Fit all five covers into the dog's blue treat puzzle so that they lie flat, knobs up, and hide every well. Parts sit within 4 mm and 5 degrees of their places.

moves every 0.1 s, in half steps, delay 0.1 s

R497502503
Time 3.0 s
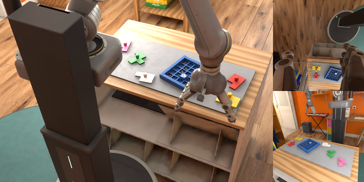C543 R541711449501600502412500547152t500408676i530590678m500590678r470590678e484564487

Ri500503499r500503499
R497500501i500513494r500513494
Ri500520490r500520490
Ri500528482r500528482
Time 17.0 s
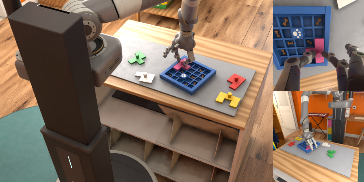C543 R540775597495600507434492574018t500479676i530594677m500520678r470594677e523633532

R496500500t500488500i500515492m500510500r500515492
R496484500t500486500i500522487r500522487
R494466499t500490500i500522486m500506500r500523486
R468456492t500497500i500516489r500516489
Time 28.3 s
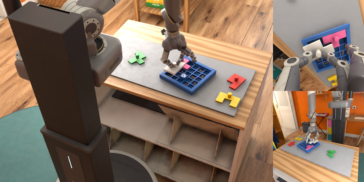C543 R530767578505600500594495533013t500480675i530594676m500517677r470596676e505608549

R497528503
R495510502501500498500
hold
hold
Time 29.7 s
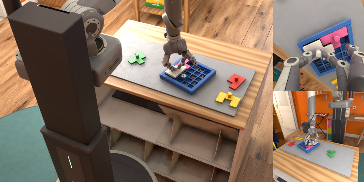C543 R530771579505600501595495532013t500480675i530594676m500517677r470596676e505611551

R496512498500500500500
R491512500
R491510500
R496510500
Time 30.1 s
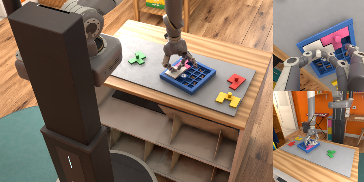C543 R530772579505600501595495532013t500480675i530594676m500517677r470596676e505612552

R497510501
R496508500
R494506499
hold
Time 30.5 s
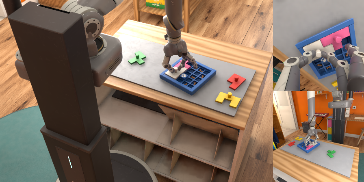C543 R531773579505600501595495532013t500480675i530594676m500517677r470596676e505613552

hold
R494506499
R491508500t500513495m500479491r500499500
R491508500t500504499m500493498
R496508500t500499500m500501500r500501500
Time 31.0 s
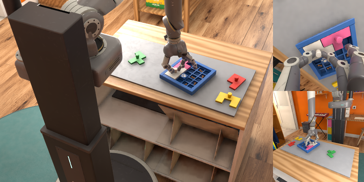C543 R530774579505600501595495532014t500480675i530594676m500517678r470595676e505614553

Rt500498500m500502500r500501500
Rt500497500m500503500
Rt500496500m500504500
R493500501t500489500i500514493m500510500r500514492
R493486501t500491500i500520489r500519489
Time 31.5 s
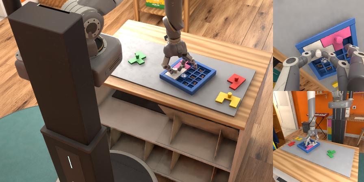C543 R530774579505600501595495532022t500476676i530594676m500521678r470596676e505614553

R489470504r500523486
R472460518500498500500i500516489r500516488
R452460537500494500500i500512491r500510492
R433476555498490499500i500510492r500506495
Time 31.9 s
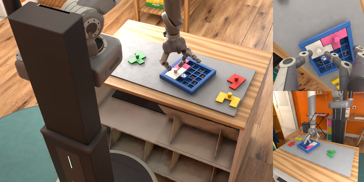C543 R527767582505600502594494533038t500468676i530616664m500529678r470620661e501606553

R421494565498490499500i500506495e500506504
R415502564498490499500
R415504560498490499500
R416502558498490499500
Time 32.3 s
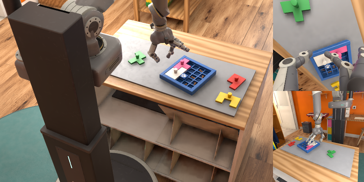C543 R511764596506600501591494540038t500468676i530624657m500529678r470625657e490606564

R417502556500490500500
R418506557500490500500
R421508561500490500500e505514504
R427514559500490500500
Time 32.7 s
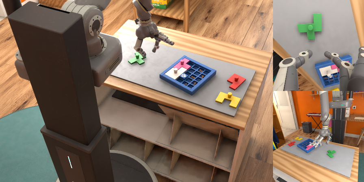C543 R493764609506600501588494547038t500468676i530624657m500529678r470625657e480609572

R439520551500492500500
R455530536500494500500
R473534520
R488524508500498500500
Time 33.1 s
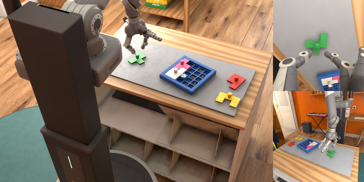C543 R482769619506600501585494552038t500468676i530624657m500529678r470624657e474615579

hold
hold
hold
hold
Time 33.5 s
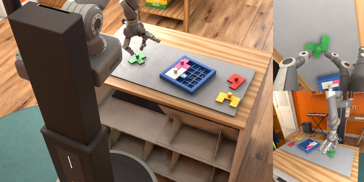C543 R481770619506600502585494552038t500468676i530624657m500529678r470624657e474616579

R499504502
hold
R499504502
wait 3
R497520501
R498534499
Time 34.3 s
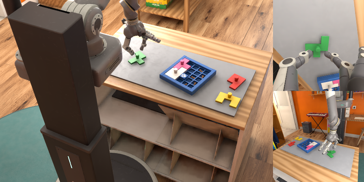C543 R482771620506600502585494552038t500468676i530624657m500529678r470624657e474617579

R498536499
R497530501t500504500m500496500
R496524500t500505500
R496518500m500496500
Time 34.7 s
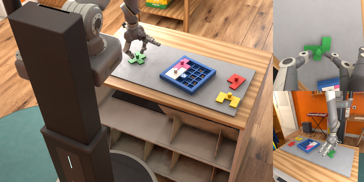C543 R481778619506600501585494552035t500469676i530624657m500528678r470624657e473623581

Rt500505500m500496500
R499504502t500504500m500496500
Rt500504500m500496500
Rt500504500m500496500
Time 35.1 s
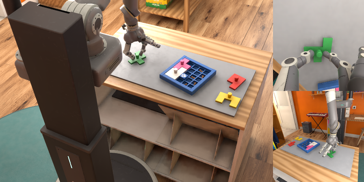C543 R481779619506600501585494552025t500475676i530624657m500523678r470624657e473623582

Rt500504500m500496500
Rt500504500m500496500
Rt500504500m500495500
Rt500501500m500501500
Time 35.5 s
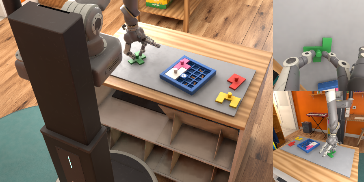C543 R481779619506600502585494552017t500479676i530624657m500519678r470624657e473623582

Rt500506498i500498502m500490496r500499501
Rt500513495i500493506m500480491r500495504
R498500499t500518492m500471487r500491507
R498494499i500492506m500473488
R500480500t500518493i500492506m500473488r500492506
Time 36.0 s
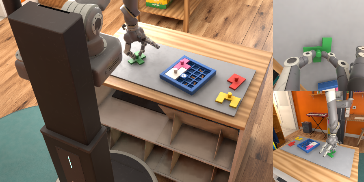C543 R481778619506600502585494552013t500480675i530617663m500517677r470617663e473622581

R500468500i500492506r500492506
R498458499500500500500i500492505r500492505e549454461
R496454500i500492505r500492505e551452457
R496472500i500492505r500492505
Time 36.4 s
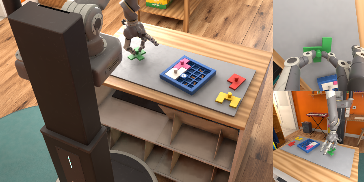C543 R481769619506600502585494552013t500481675i530607670m500517677r470608670e473614578

Ri500492505r500492505
Ri500492504r500492504
R497504501
R501500498
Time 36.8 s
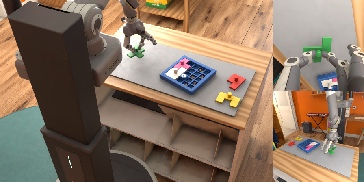C543 R481767619506600502585494552013t500481675i530598675m500517677r470598675e474613578

R515488492i500496501r500496502
R536478484500498500500
R561482473500494500500
R582490465500494500500
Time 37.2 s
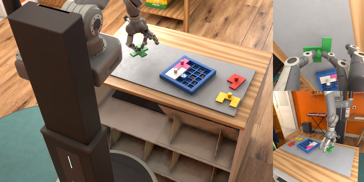C543 R491763614506600502583494555013t500481675i530594676m500517677r470595677e479609573

R589496460498494499500
R588498462498492499500
R585500460500494500500e605504416
R586502458500494500500e606508410
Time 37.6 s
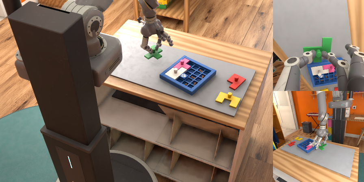C543 R509762606506600502581494558013t500481675i530594676m500517677r470594677e492608563

R587502459498494499500
R590502462498494499500
R590502462500492500500
R590504458500492500500
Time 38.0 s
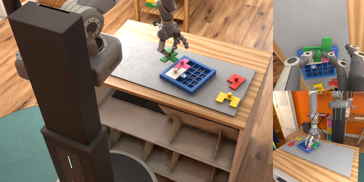C543 R529762597506600502577494563013t500481675i530594676m500517677r470594677e505610551

R586506456500494500500
R581508458500494500500e575540405
R568518463501494498500e566546414
R553530472501496498500
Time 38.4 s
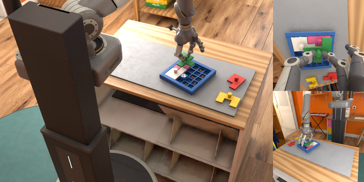C543 R548764587506600503574494567013t500481675i530594676m500517677r470594677e515614538

R526536486
R503536497498500499500
R495522502
R495508502
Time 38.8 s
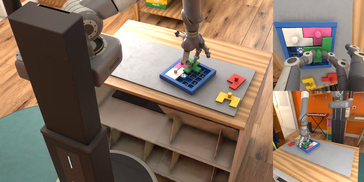C543 R552770585506600502574494567013t500481675i530594676m500517677r470594677e518620537

hold
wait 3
R495502502
hold
R495502502
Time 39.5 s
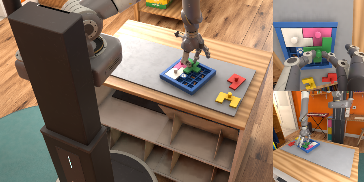C543 R552770586506600503574494567013t500481675i530594676m500517677r470594677e517620538

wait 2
R497502501
R500504500
R501506498
R501508498500500500500
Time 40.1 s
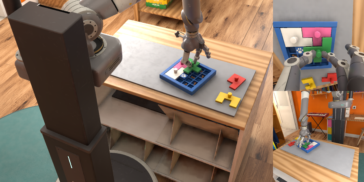C543 R552771585506600503574494567013t500481675i530594676m500517677r470594677e518621538

R497508501
R495508502
R495510502
R495512502
